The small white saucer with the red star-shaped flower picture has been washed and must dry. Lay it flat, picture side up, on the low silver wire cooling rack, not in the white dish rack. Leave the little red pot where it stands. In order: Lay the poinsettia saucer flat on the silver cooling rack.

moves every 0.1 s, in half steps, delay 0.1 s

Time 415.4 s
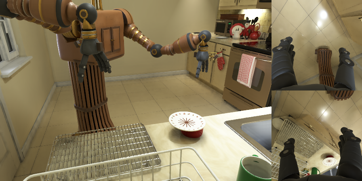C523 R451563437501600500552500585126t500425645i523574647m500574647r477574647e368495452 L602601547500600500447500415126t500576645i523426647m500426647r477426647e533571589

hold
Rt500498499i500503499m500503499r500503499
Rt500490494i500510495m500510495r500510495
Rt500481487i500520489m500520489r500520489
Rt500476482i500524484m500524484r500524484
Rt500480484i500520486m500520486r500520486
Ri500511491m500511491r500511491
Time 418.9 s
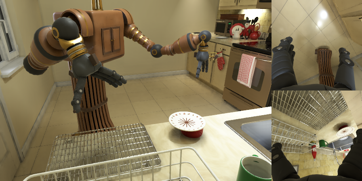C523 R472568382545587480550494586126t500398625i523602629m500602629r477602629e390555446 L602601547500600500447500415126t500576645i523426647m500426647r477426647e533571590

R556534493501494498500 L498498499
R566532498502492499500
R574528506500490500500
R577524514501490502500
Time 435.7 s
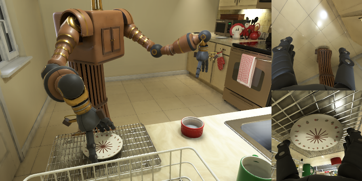C523 R466610380532595502508495600126t500413637i523587639m500587639r477587639e402568450 L602601547500600500447500415126t500576645i523426647m500426647r477426647e533571589

Rt500494496i500506496m500506496r500506496
R499494502t500494496r500505496
R501488502
R500482500
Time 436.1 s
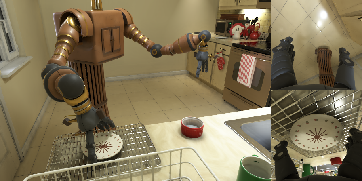C523 R466610380532595502508495600126t500407634i523592635m500592635r477592635e401568450 L602601547500600500447500415126t500576645i523426647m500426647r477426647e533571589

R500474500
R498468501
R498464501
R498460501499500498500
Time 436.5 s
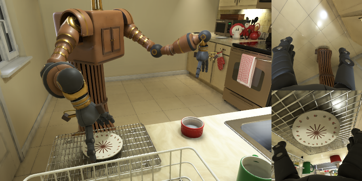C523 R466605380532595502508495600126t500405632i523593634m500594634r477593634e401566450 L602601547500600500447500415126t500576645i523426647m500426647r477426647e533571589

R495456504
R491454507499500496500
R490452507500500494500
R486452510500500492500
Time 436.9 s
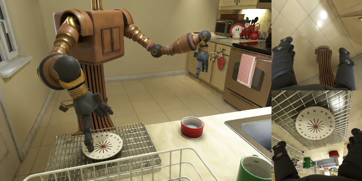C523 R465595381534594501508496600126t500405632i523593634m500594634r477593634e398563448 L602601547500600500447500415126t500576645i523426647m500426647r477426647e533571589

R484450511499500490500
R483452513499500490500
R482454516499500490500
R482456516499500490500
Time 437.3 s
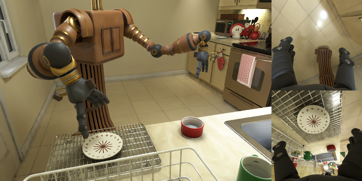C523 R462584383540592500508496600126t500405632i523593634m500594634r477593634e388557447 L602601547500600500447500415126t500576645i523426647m500426647r477426647e533571589

R482460516501500489500
R482464516501500489500
R480468512499498490500
R487472512500498492500
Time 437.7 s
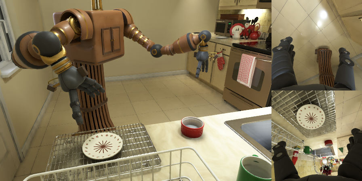C523 R458576387547588500508496600126t500405632i523593634m500594634r477593634e374544447 L602601547500600500447500415126t500576645i523426647m500426647r477426647e533571589

R494478510500500494500
R500488506e482416503
R503494503e496446501
hold
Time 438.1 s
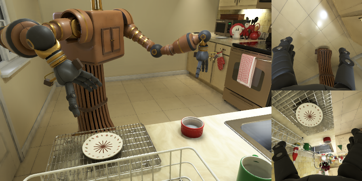C523 R456571389550586500507496600126t500405632i523593634m500594634r477593634e366524448 L602600547500600500447500415126t500576645i523426647m500426647r477426647e533571589

hold
hold
hold
hold
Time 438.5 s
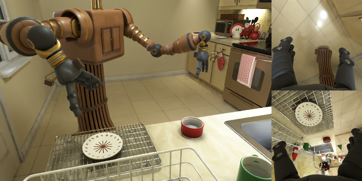C523 R457571389551586500507496600126t500405632i523593634m500594634r477593634e366522448 L602601547500600500447500415126t500576645i523426647m500426647r477426647e533571589

hold
hold
hold
hold
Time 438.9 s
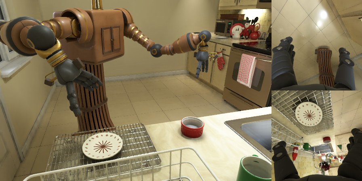C523 R457571389550586500507496600126t500405632i523593634m500594634r477593634e366522448 L602601547500600500447500415126t500576645i523426647m500426647r477426647e533571589

hold
hold
hold
hold
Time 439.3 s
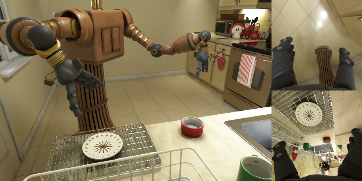C523 R457571389550586500507496600126t500405632i523593634m500594634r477593634e366522448 L602600547500600500447500415126t500576645i523426647m500426647r477426647e533570589

hold
hold
hold
hold
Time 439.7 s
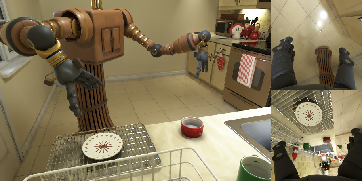C523 R457571389551586500507496600126t500405632i523593634m500594634r477593634e366522448 L602600547500600500447500415126t500576645i523426647m500426647r477426647e533570589

done
